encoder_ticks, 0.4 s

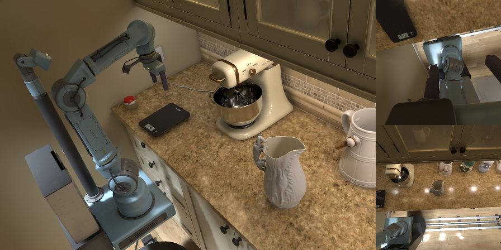R joints 30 -14 28 92 -37 124 -45, 326 42 367, 0 0 -100, 0 -100 0, 72. Torso joints 463. Base. Camera -129 -1070 1036, 35 71 -61, 80 -56 -20
2392,1890,2366,3100,1631,3459,1535,72,463,0,0,2048

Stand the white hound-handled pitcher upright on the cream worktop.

2396,1886,2352,3107,1636,3448,1528,32,463,0,0,2048
